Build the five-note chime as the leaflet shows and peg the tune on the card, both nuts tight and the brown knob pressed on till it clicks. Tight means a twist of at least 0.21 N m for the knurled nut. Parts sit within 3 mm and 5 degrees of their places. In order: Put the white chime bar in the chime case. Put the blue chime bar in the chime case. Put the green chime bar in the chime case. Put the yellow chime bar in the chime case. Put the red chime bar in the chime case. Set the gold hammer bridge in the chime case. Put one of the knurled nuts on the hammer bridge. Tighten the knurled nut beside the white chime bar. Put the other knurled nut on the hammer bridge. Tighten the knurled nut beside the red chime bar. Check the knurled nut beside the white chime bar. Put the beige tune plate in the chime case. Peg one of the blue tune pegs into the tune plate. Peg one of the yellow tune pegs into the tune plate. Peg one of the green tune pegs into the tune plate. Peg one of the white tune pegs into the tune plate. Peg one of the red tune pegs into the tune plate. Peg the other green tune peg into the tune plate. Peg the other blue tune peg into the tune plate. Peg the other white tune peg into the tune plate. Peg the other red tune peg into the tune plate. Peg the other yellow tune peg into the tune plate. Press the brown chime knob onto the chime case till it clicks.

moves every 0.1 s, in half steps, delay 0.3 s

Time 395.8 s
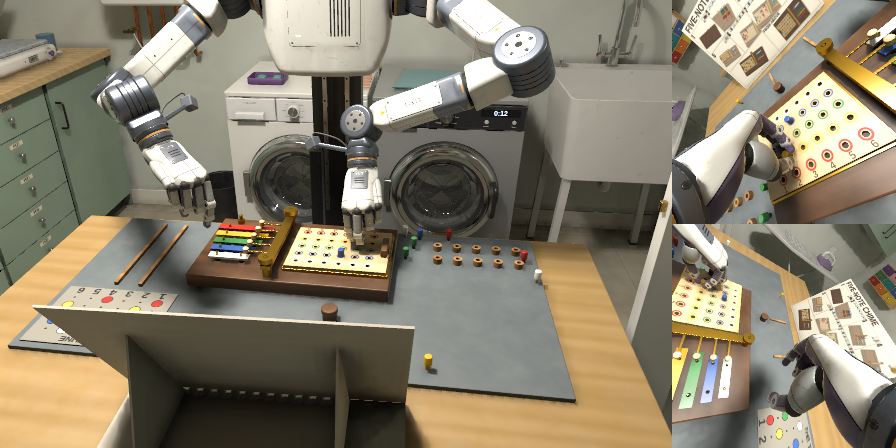C529 R435617474501600500578500437030t515516624i515577625m506544574r490540566l478539559e379586559 L508643499509599504514494599004t515466624i524449625m506444625r490457557l478458551e583560509

Lt500496499m500503499
Lt501500500i500499500m500501500
Lt500502500i500498500m500498500
Lt500504500i500495500m500496500
Lt500509500i502484502m500490500r500501502l500501501
Lt500507500i501487501m500490500r500502503l500502504
Lt500503500i501483501m500494500r500501503l500501503
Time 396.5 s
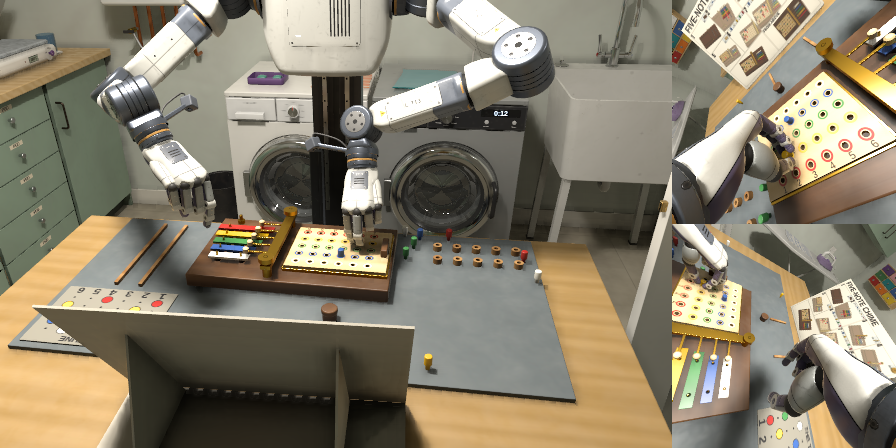C529 R435617474501600500578500437030t515516624i515577625m506544574r490540566l478539559e379586559 L508643499509599504514494599007t515467625i524448624m506443625r490457557l478458551e583560509

Lt500499500i500486501r500501507l501501505
Li499488501
Li499491501r500501505l501501504
Ll500500502
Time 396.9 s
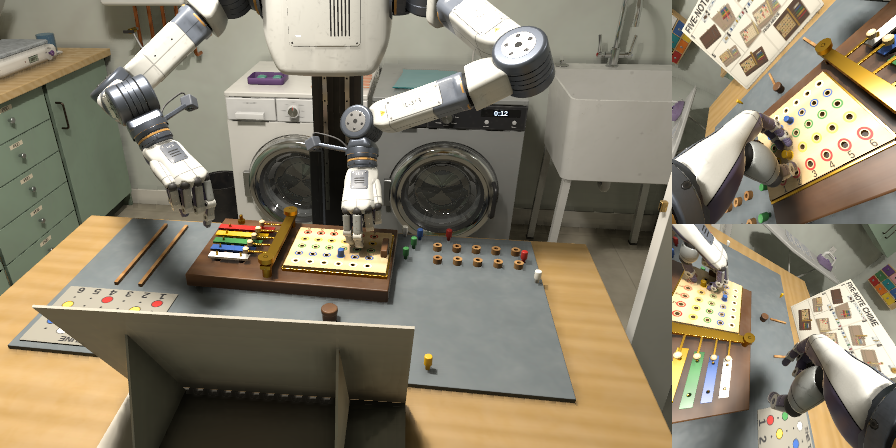C529 R435617474501600500578500437030t515516624i515577625m506544574r490540566l478539559e379586559 L508643500509600504514495599025t515474625i524436624m506433625r490459560l478460554e583560509

Li500495501l500500502
L502502497i500496502
L501500498i501497502
L501494498i501498502
L501488498e500486497
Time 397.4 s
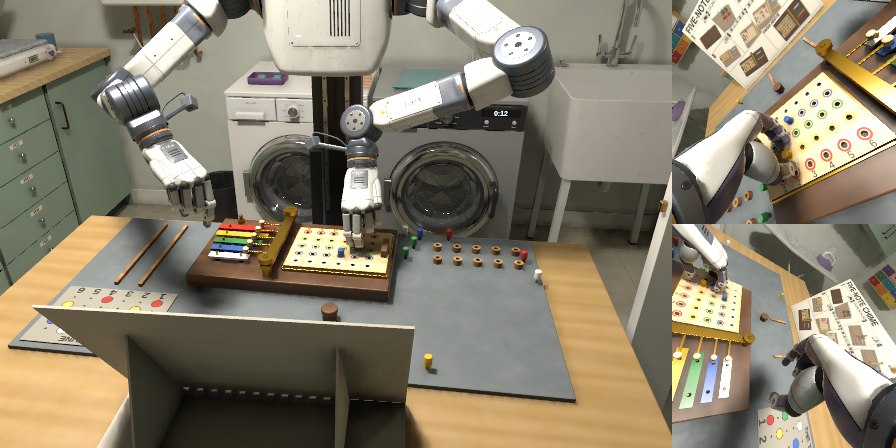C529 R435617474501600500578499437030t515516624i515577625m506544574r490540566l478539559e379586559 L508643500509600504514495599026t515473625i523430624m506433625r490460566l479461559e583560509

L501480498i501501500e501482496
L499476502i500505499
L503476502499500502500i500505499
L507474500498500506500
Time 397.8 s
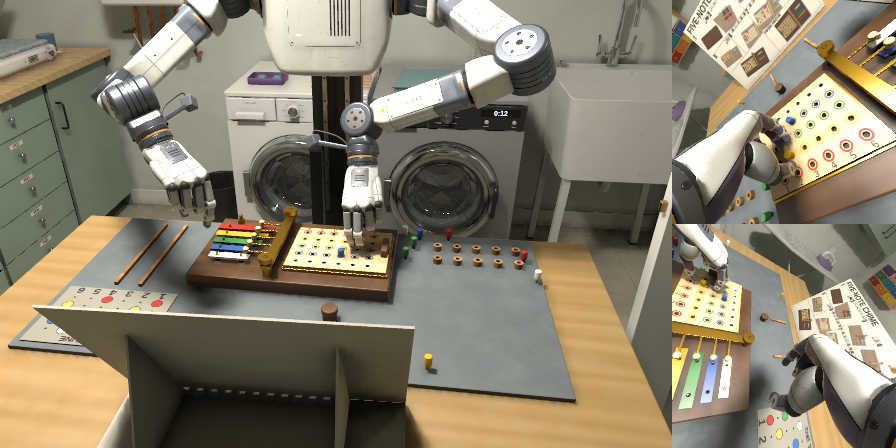C529 R435617474501600500578500437030t515516624i515577625m506544574r490540566l478539559e380586559 L508641499509599504514495599027t515473625i524428627m506433625r490460566l479461560e583559509

L519474501496500509500i500502500
L529472503494500513500
L547478503494500513500
L564490503e572478540
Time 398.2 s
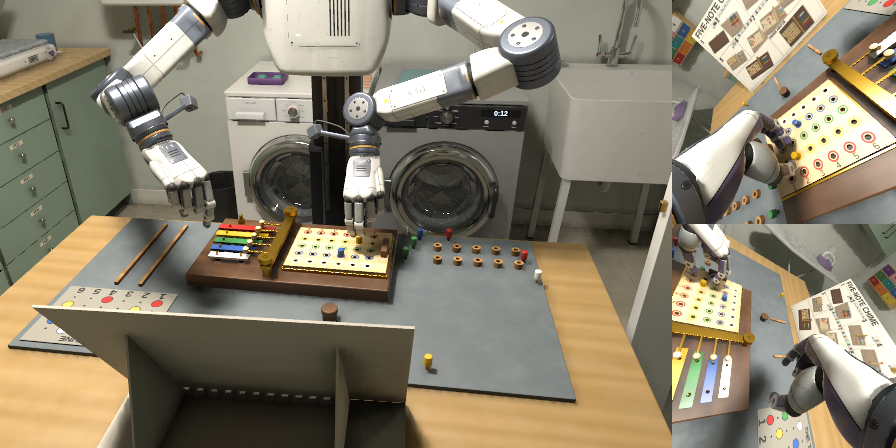C529 R435617474501600500578499437030t515516624i515577625m506544574r490540566l478539559e380586559 L509636500507600503514496599025t515473625i524433626m506433625r490460566l479461560e585556509

L574502503e571478545
L573508500e566480549
L566522500e554492548
L554542499e538506536
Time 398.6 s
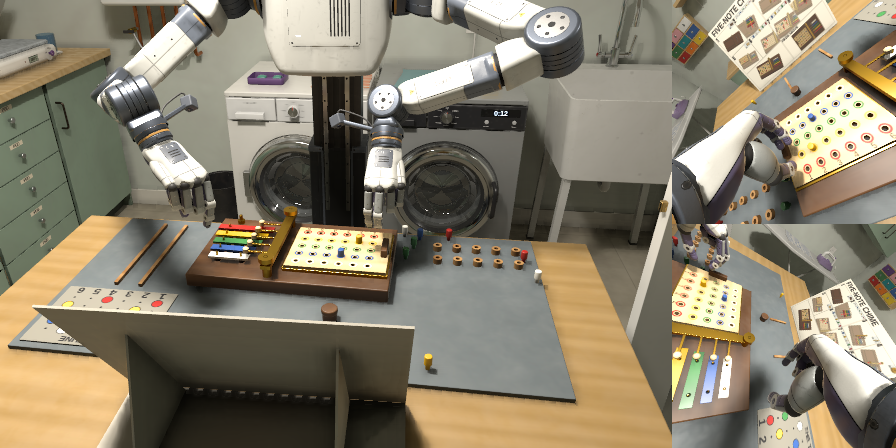C529 R435617474501600500578499437030t515516624i515577625m506544574r490540566l478539559e380586559 L519633500500600500514500599024t515473625i524434626m506433625r490460566l479461560e598553516

L538558502e518520523
L520560499e501526508
L510554500e493524500
L502544501
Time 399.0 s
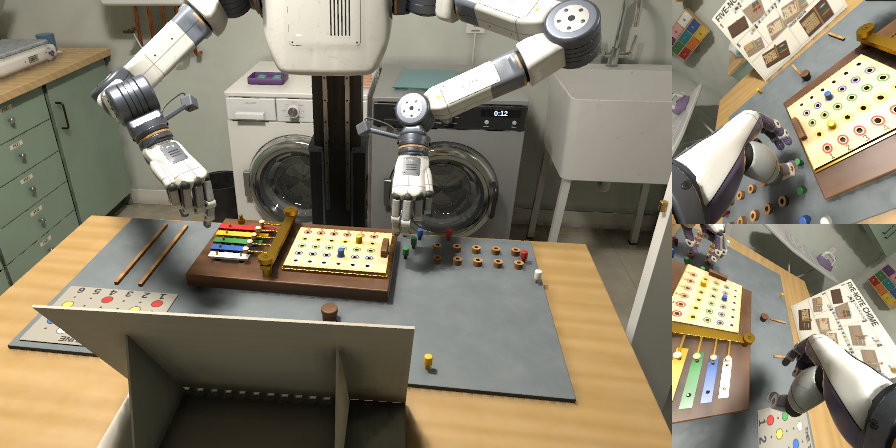C529 R435617474501600500578500437030t515516624i515577625m506544574r490540566l478539559e380586559 L531639500500600500514500599024t515473625i524434626m506433625r490460566l479461560e609551525

L500526500
L499518502
L500512500
hold
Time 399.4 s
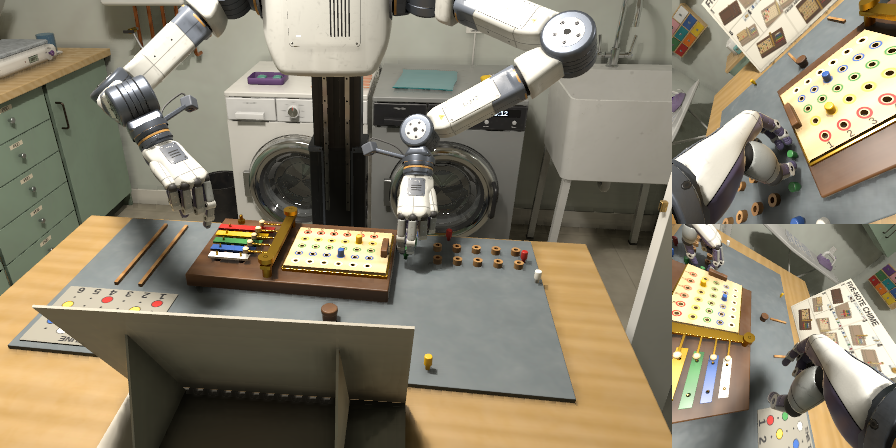C529 R435617474501600500578500437030t515516624i515577625m506544574r490540566l478539559e379586559 L533648500500600500514500599024t515473625i524434626m506433625r490460566l479461560e608556525

L498502499
hold
hold
hold
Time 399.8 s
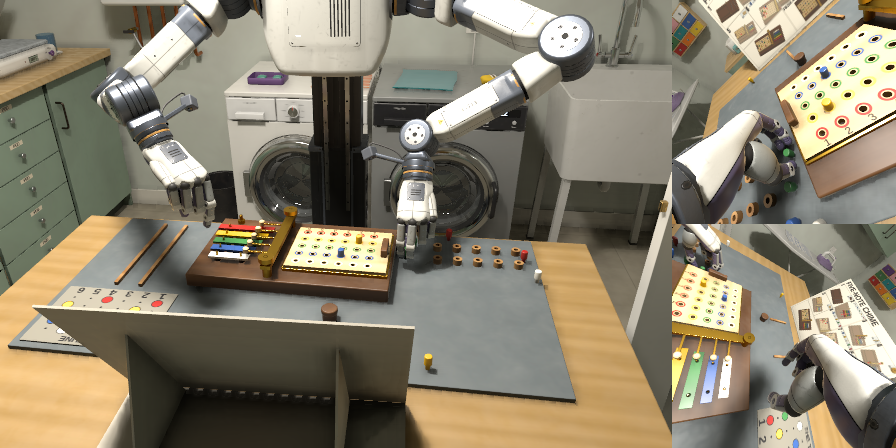C529 R435617474501600500578500437030t515516624i515577625m506544574r490540566l478539559e379586559 L533651500500600500514500599024t515473625i524434626m506433625r490460566l479461560e607558525

Lt500497499i500502499m500501499
Lt501492498i499504499m500503499r500500499l500500498
L498500499t500498500i500502500m500501500r499500500l501500500
Lt500496499i500502500m500502500r500500499l500500499
Lt500493498i500504499m500503499r500500497l500500498
Lt500501500i500501500m500500501r500500501l500500501
Lt500498500i500501500m500501500r500500501l501500500
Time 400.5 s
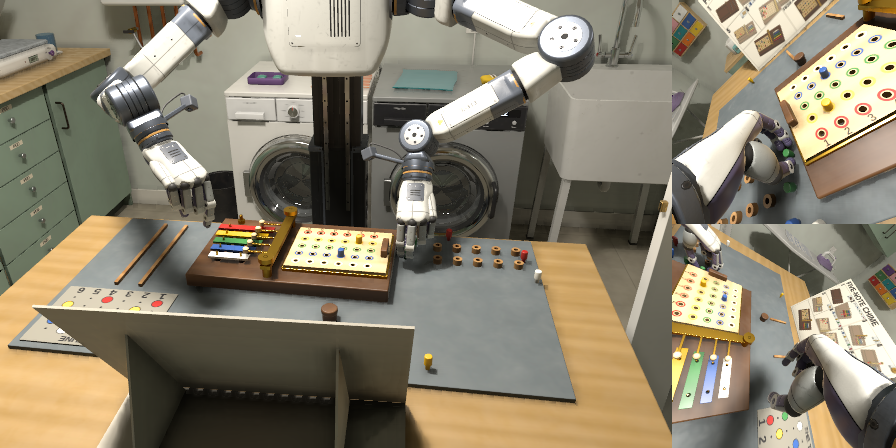C529 R435617474501600500578500437030t515516624i515577625m506544574r490540566l478539559e379586559 L533651500500600500514500599017t516468623i523437625m506435624r490460565l479461559e607558525

Lt500504502i500498501m500499501r500500502l500500502
Lt500503501
hold
Li500499500
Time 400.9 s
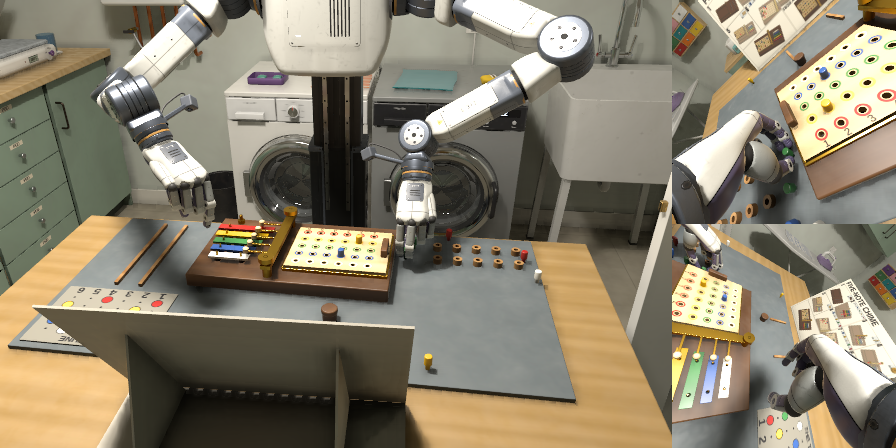C529 R435617474501600500578500437030t515516624i515577625m506544574r490540566l478539559e379586559 L533651500500600500514500599013t515466623i524439625m506436625r490460565l479461559e607558525

Lt500496500i500505500m500505500
hold
Lt500496500i500505500m500505500
Lt500496500i500506500m500505500
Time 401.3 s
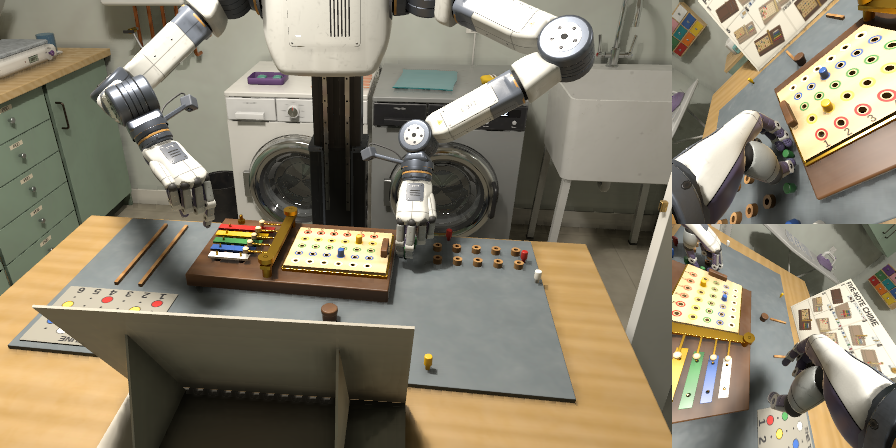C529 R435617474501600500578500437030t515516624i515577625m506544574r490540566l478539559e379586559 L533651500500600500514500599017t515469624i523437625m506436625r490460566l478461560e607558525

Lt500496500i500505500m500505500
Lt500501500i500506500m500501500
Lt500496499i499502499m500501499
Lt501491497i499503498m500503498r500500498l501500498
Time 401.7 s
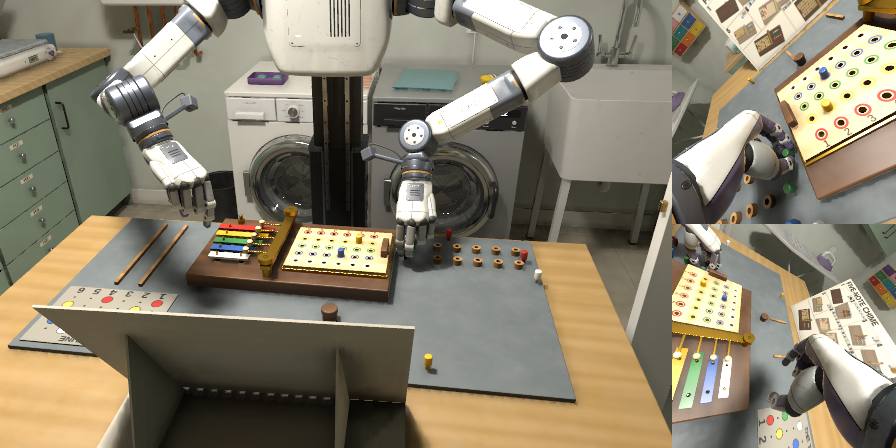C529 R435617474501600500578500437030t515516624i515577625m506544574r490540566l478539559e379586559 L533651500500600500514500599007t515465625i524444626m506442626r490460566l478461560e607558525

Lt501488496m499504498r500500497
Lt501491497l501500497
Lt501493498r500500497
Lm500504498r500500497l500500498
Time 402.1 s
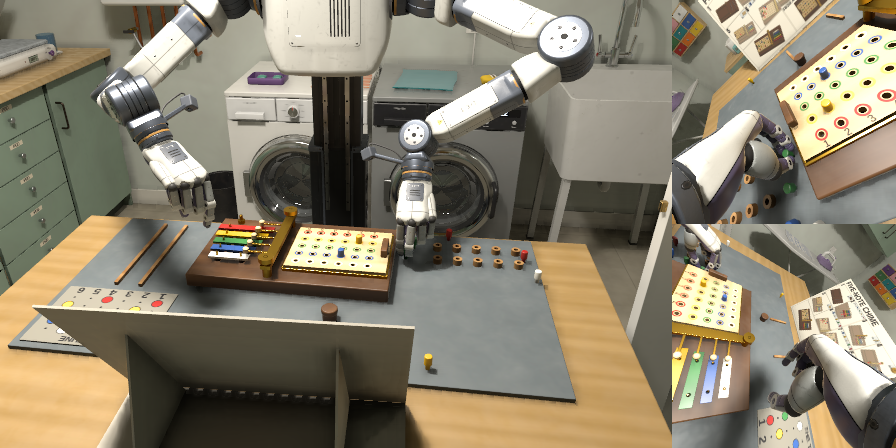C529 R435617474501600500578500437030t515516624i515577625m506544574r490540566l478539559e379586559 L533651500500600500514500599006t515465625i524445626m507443625r490460566l479461559e607558525

Ll500500498
Lt500493498r500500497l500500498
Ll501499498
Lt500492497i499504498r500499497l500499498
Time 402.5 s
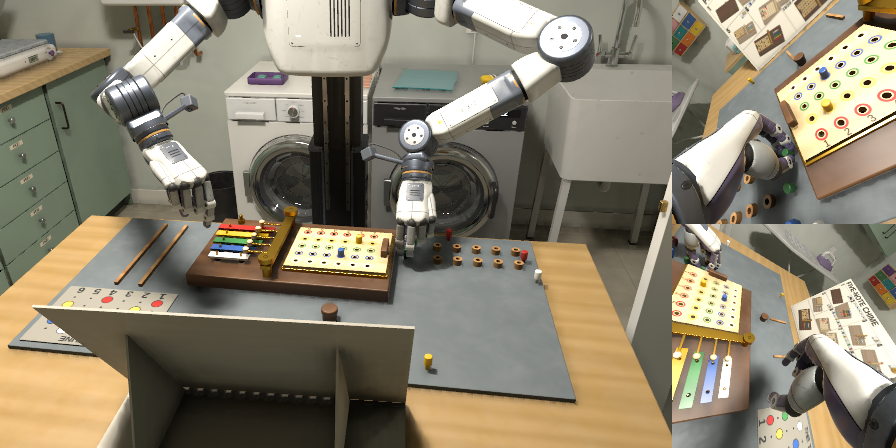C529 R435617474501600500578500437030t515516624i515577625m506544574r490540566l478539559e379586559 L533651500500600500514500599005t516464624i524445625m506443625r490460562l479461556e607558525

Ll500499498
Lr500499498l500499498
Li499504499m500505498
Lt500491498r500499499l500499499
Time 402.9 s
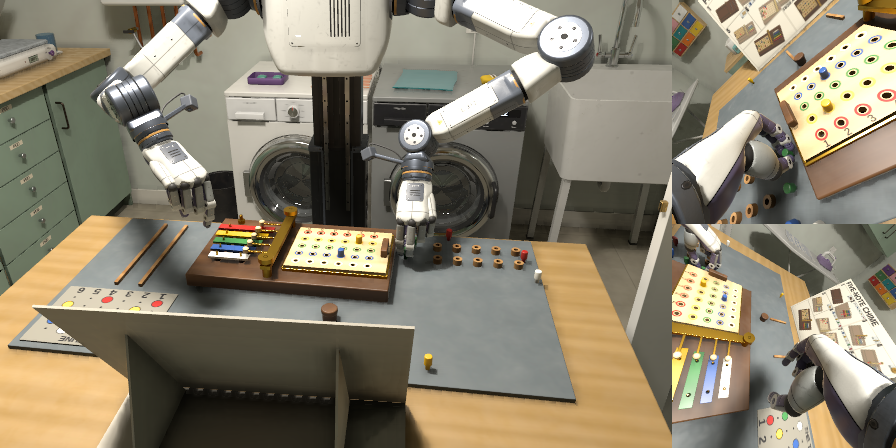C529 R435617474501600500578500437030t515516624i515577625m506544574r490540566l478539559e379586559 L533651500500600500514500599004t515463624i524445625m506443625r490460558l479460553e607558525

hold
Lr499499499
L498498499t501491497r499499499
L498494499i499505498
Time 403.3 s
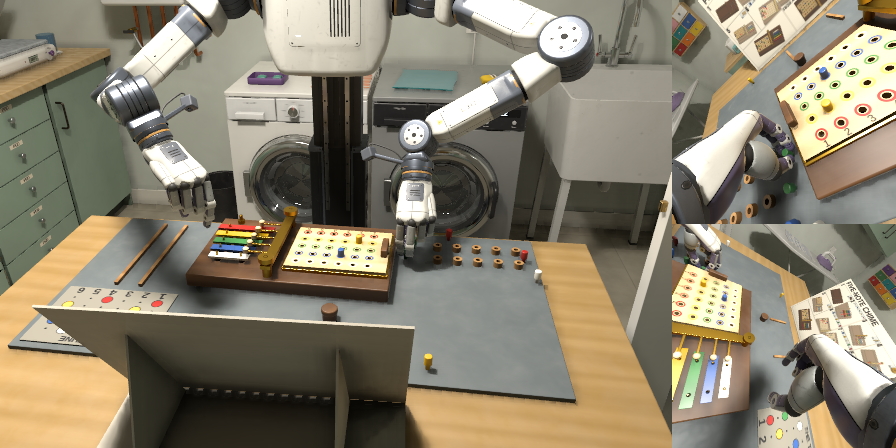C529 R435617474501600500578500437030t515516624i515577625m506544574r490540566l478539559e379586559 L533651500500600500514500599004t515463624i524445625m506443625r490459557l478459551e607558525

L500488500t501490496m500506497r500499499
L500482500
L499474502
L499466502
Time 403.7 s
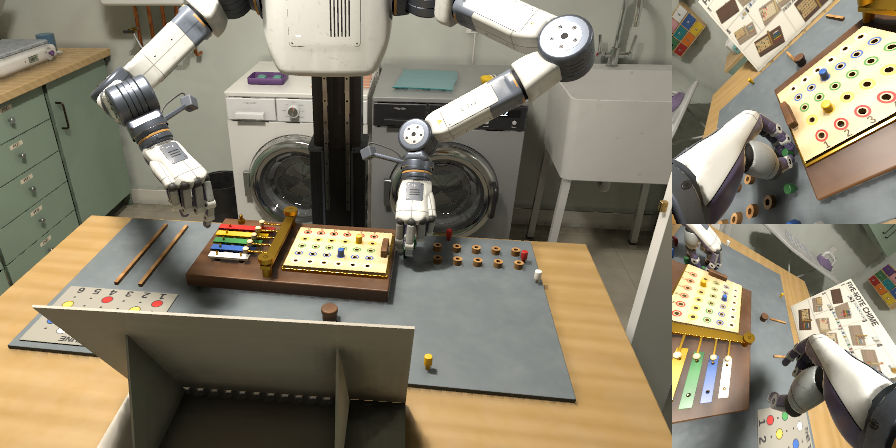C529 R435617474501600500578500437030t515516624i515577625m506544574r490540566l478539559e379586559 L532650500500600500514500599004t515463624i524445625m506443625r490458556l478458551e607558525

L499466502
L499470502e504480501
L498466499e504476498
L495456494
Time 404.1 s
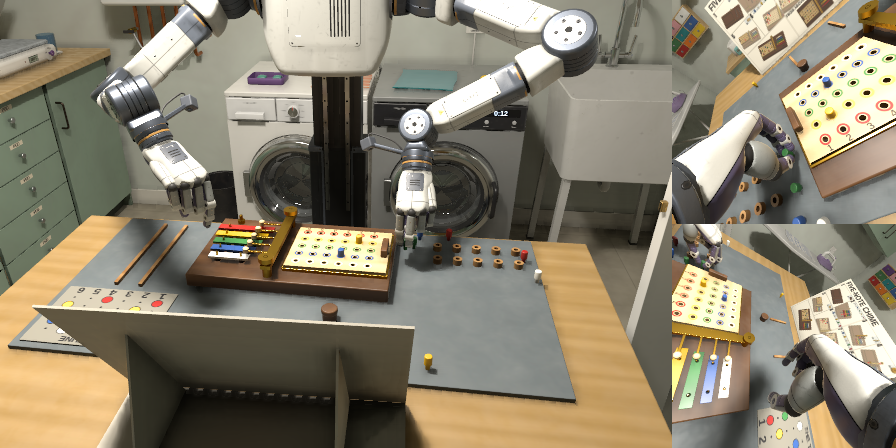C529 R435617474501600500578500437030t515516624i515577625m506544574r490540566l478539559e379586559 L532644500500600500514500599004t515463624i524446625m506443625r490457556l478458551e609556526

L481452489
L465450483
L449468479
L439490472e446500452
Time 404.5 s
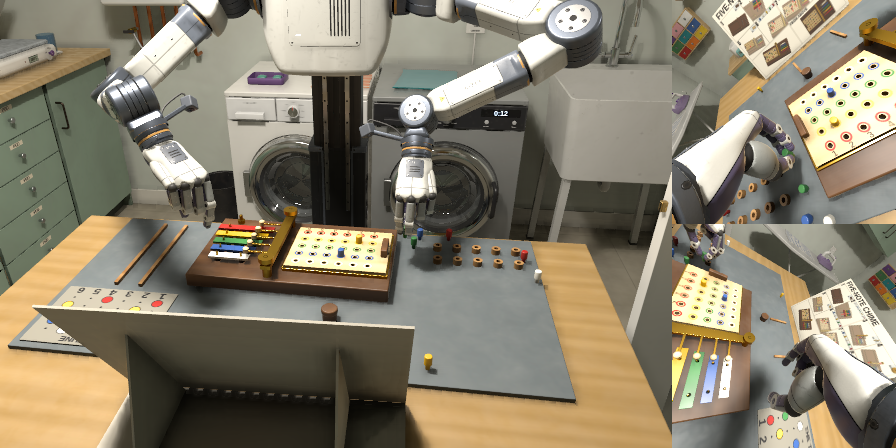C529 R435617474501600500578500437030t515516624i515577625m506544574r490540566l478539559e380586559 L532638500500600500514500599004t515463624i524446625m506443625r490457556l478458551e610551526

L441512473e442512454
L453526477e451518466
L469530485e465522480
L482528490e476518488
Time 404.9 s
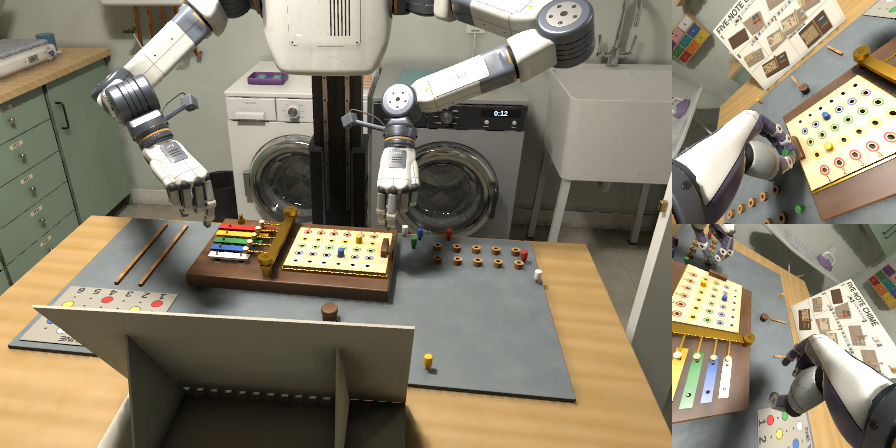C529 R435616474501600500578500437030t515516624i515577625m506544574r490540566l478539559e380586559 L521632495500600500514500599004t515463624i524446625m506443625r490457556l478458551e603550519

L490522493
L492518497
hold
L497504500
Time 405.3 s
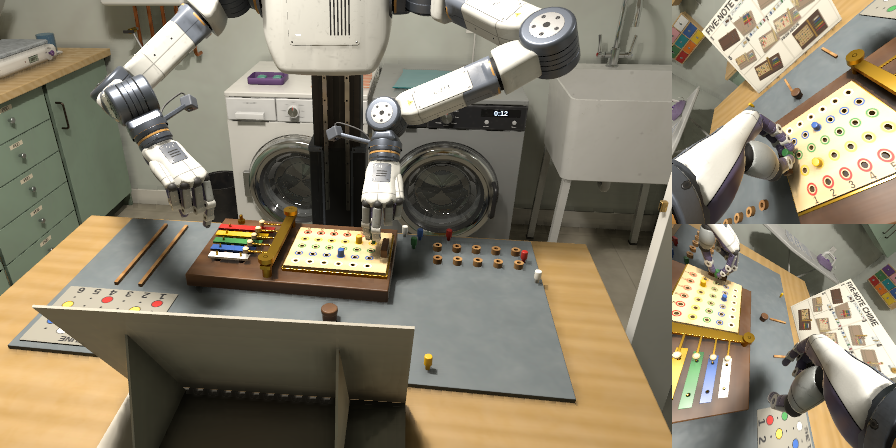C529 R435617474501600500578500437030t515516624i515577625m506544574r490540566l478539559e380585559 L516637492500600500514500599004t515463624i524446625m506443625r490457556l478458551e595553514

hold
hold
hold
L500500500498500499500
L499502502494500498500
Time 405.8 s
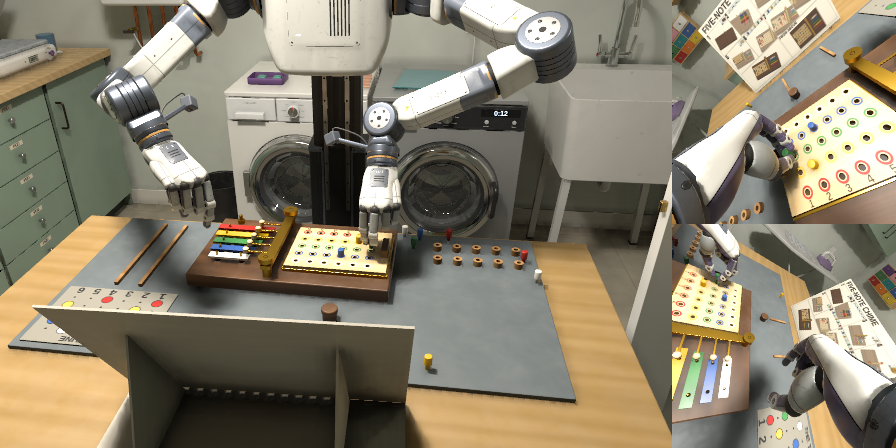C529 R435617474501600500578500437030t515516624i515577625m506544574r490540566l478539559e380586559 L514639492500600500514500599004t515463624i524446625m506443625r490457556l478458551e593555514

L498504503492500497500
L497504505491500496500
L498504503491500496500
L499504502
L500504500498500499500
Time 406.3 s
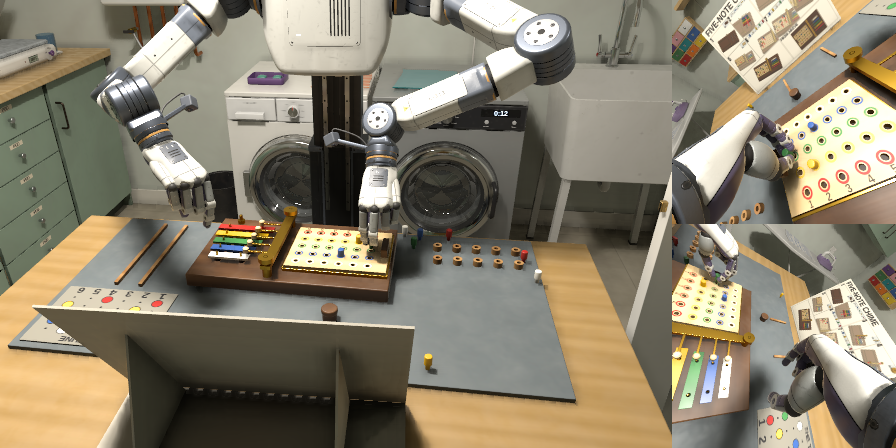C529 R435617474501600500578500437030t515516624i515577625m506544574r490540566l478539559e380586559 L514639492501600497514503599004t515463624i524446625m506443625r490457556l478458551e593556513

L500504500
L500506500
L500506500
L500506500
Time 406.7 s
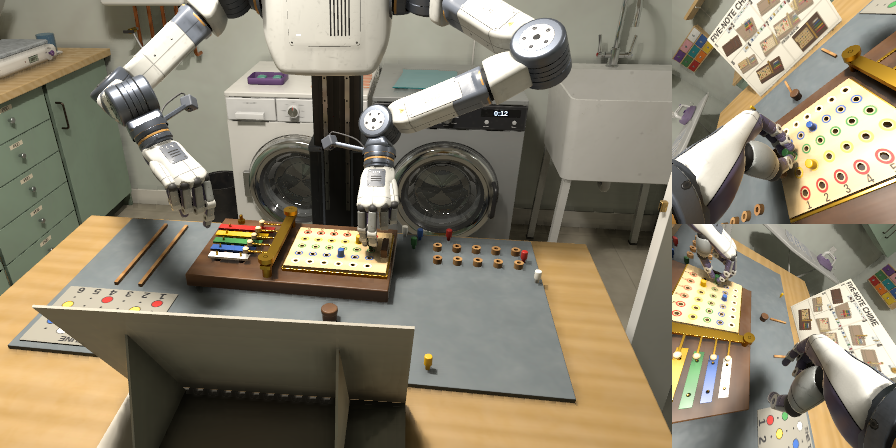C529 R435617474501600500578500437030t515516624i515577625m506544574r490540566l478539559e380586559 L514640492503600493514507599004t515463624i524446625m506443625r490457556l478458551e591558513

L500506500
L500506500
L500506500
L500506500
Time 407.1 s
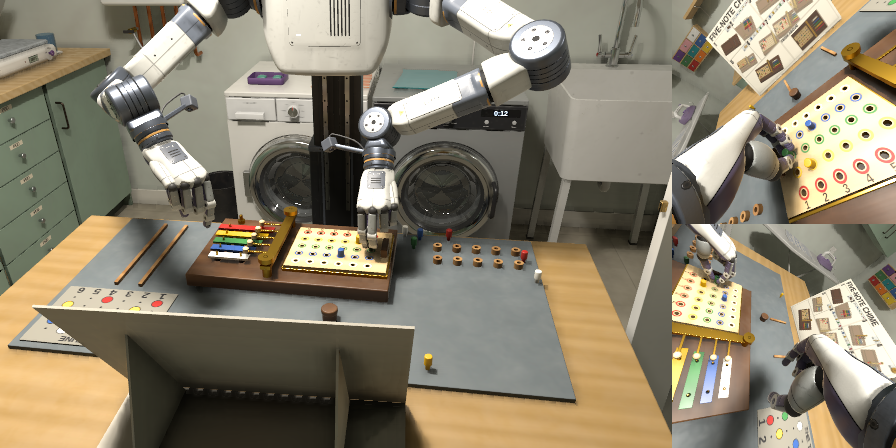C529 R435617474501600500578500437030t515516624i515577625m506544574r490540566l478539559e380586559 L514641492503600493514506599004t515463624i524446625m506443625r490457556l478458551e591558513

L500506500
L500506500
hold
L500502500
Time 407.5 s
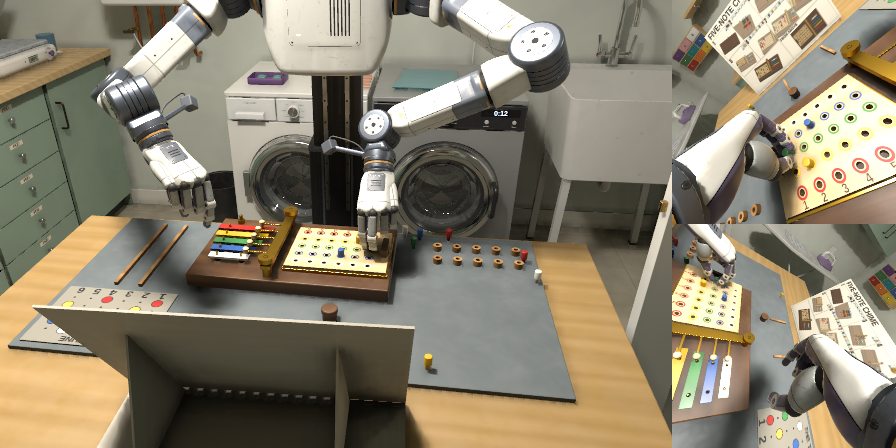C529 R435617474501600500578500437030t515516624i515577625m506544574r490540566l478539559e380586559 L514642492503600493514506599004t515463624i524446625m506443625r490457556l478458551e591559513

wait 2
Lt500494498i499503499m500504498
Lt500499500i500501500m500501500
Lt500502500i500498500m500498500
Lt500504500i500496500m500496500
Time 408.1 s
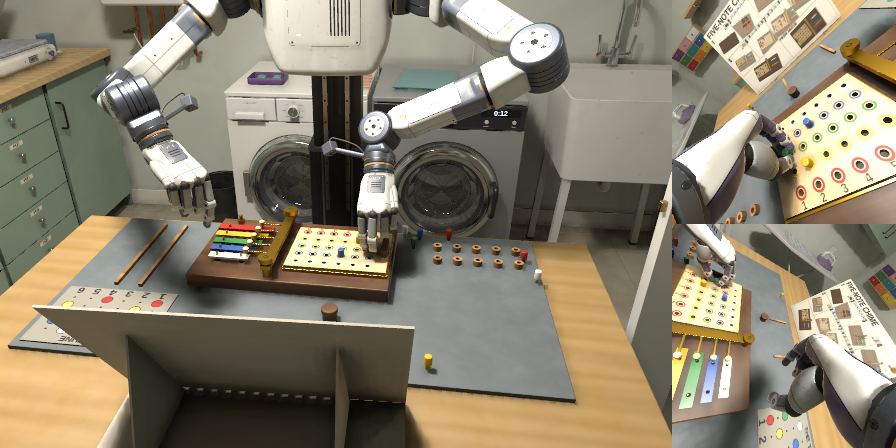C529 R435617474501600500578500437030t515516624i515577625m506544574r490540566l478539559e380586559 L514643492503600493514507599004t515463624i524446625m506443625r490457556l478458551e591560513

Lt500509500i501489500m500492499r500501501l500501501
Lt500511501i500489500m500492500r500501502l500500503
Lt500511501i500493500m500495500r500500505l500501504
Lt500510501i499498500r500501504
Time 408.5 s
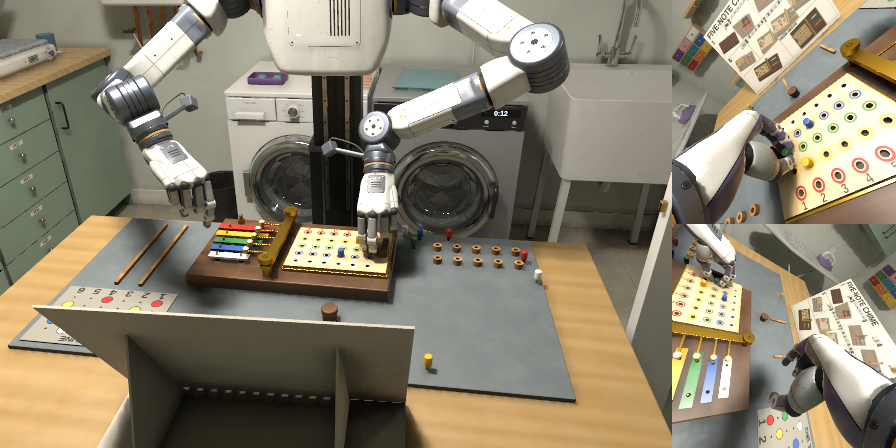C529 R435617474501600500578500437030t515516624i515577625m506544574r490540566l478539559e380586559 L514643492503600493514506599009t515465623i524442625m506440625r490457556l478458551e591560513

Lt500508501r500501507l501502504
Lt500507501
Lr500501504l501501503
L500500503r500500502
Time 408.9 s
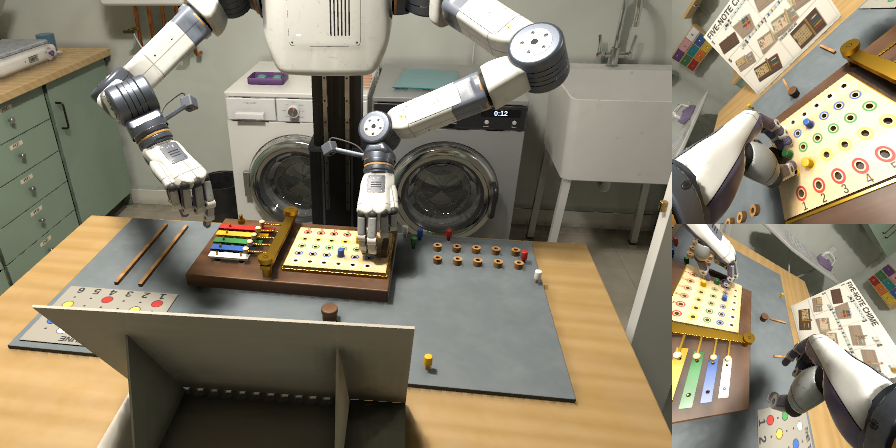C529 R435617474501600500578500437030t515516624i515577625m506544574r490540566l478539559e380586559 L514643492503600493514507599025t515474624i524434625m506433625r490459560l478459555e591559513

L500494503l500500502
L500488500t500503501e498490496
L500482497t500497500e499484494
L500476500t500494500
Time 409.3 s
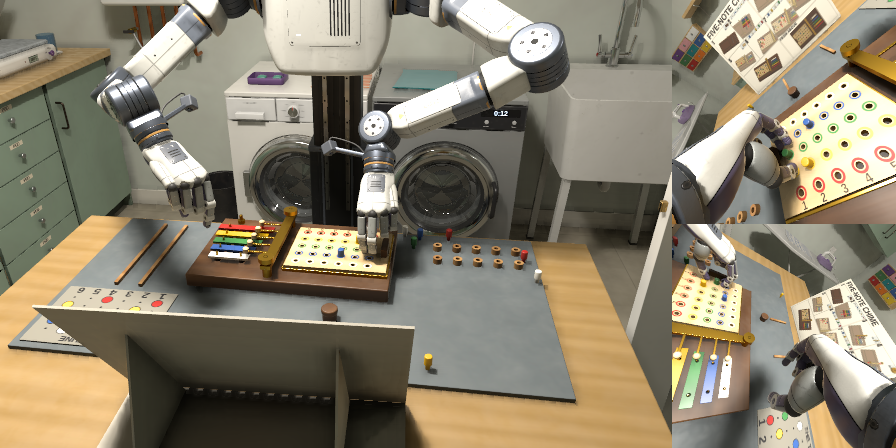C529 R435617474501600500578500437030t515516624i515577625m506544574r490540566l478539559e380586559 L514643492503600493514506599028t515476624i524434625m506433625r490460565l479461558e591559513

L504474501
L508474499504500501500t500496500
L516474494508500503500
L527472492509500504500
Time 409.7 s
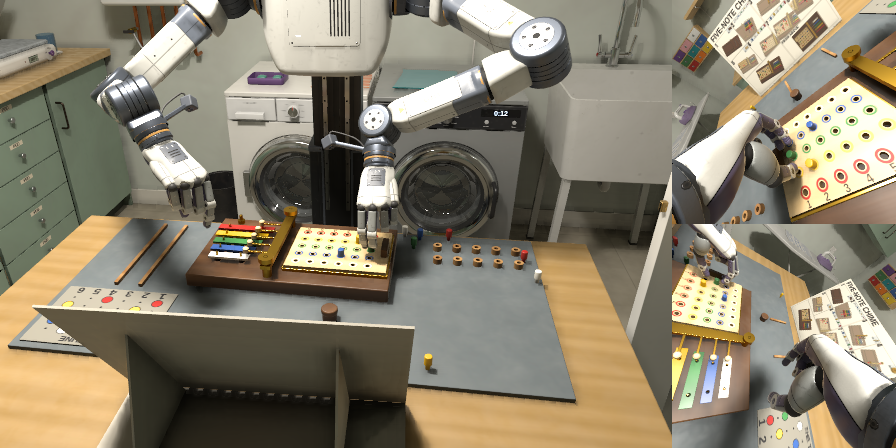C529 R435617474501600500578500437030t515516624i515577625m506544574r490540566l478539559e380586559 L514639492503600493514506599027t515475625i524434625m506433625r490459566l479461560e591557513

L541474490508500506500
L558484490e557468537
L570494488503500502500
L577500488
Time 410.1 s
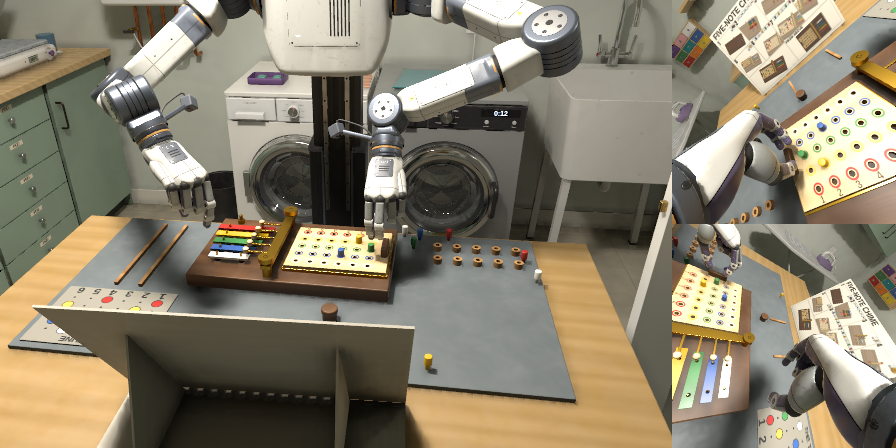C529 R435617474501600500578499437030t515516624i515577625m506544574r490540566l478539559e380586559 L518634491501600498514502599024t515473625i524434625m506433625r490459566l479461560e596552515

L578500486
L576502485
L574504485e545482551
L575504487e542480551
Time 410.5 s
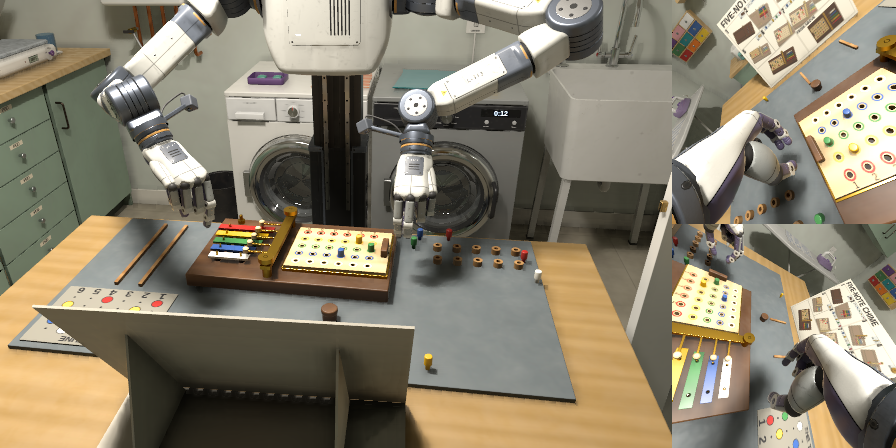C529 R435617474501600500578499437030t515516624i515577625m506544574r490540566l478539559e380585559 L532632489500600500514500599024t515473625i524434625m506433625r490459566l479461560e608547523

L576500485e541480553
L577500488
L575502487
L578504486e532500559
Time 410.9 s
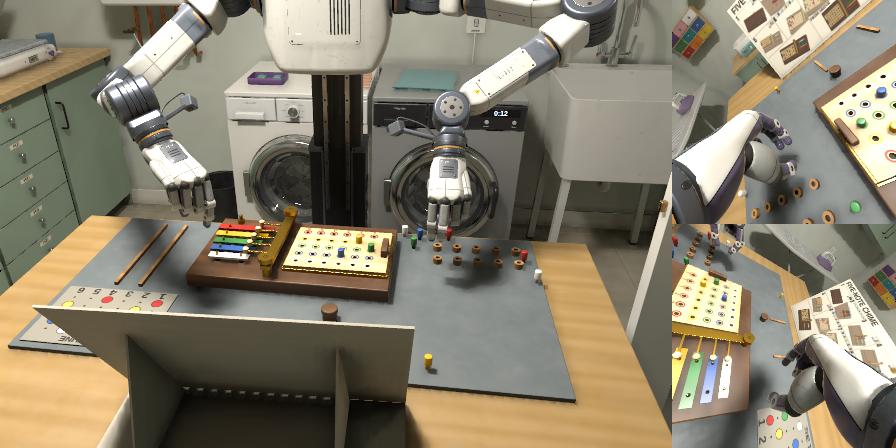C529 R435617474501600500578499437030t515516624i515577625m506544574r490540566l478539559e380585559 L547633486500600500514500599024t515473625i524434625m506433625r490459566l479461560e618543534

L579506484
L576504485
L572500484
L574502485
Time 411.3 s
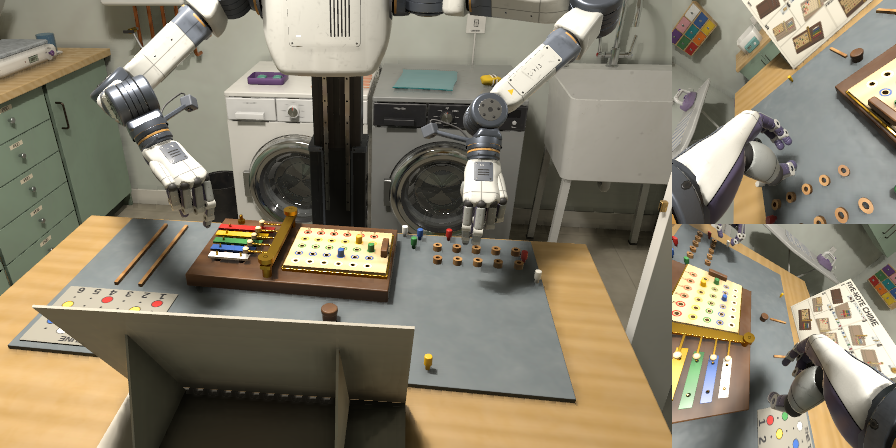C529 R435617474501600500578500437030t515516624i515577625m506544574r490540566l478539559e379586559 L563633483500600500514500599024t515473625i524434625m506433625r490459566l479461560e625542545

L577502488
L577504488
L572512487
L560532488
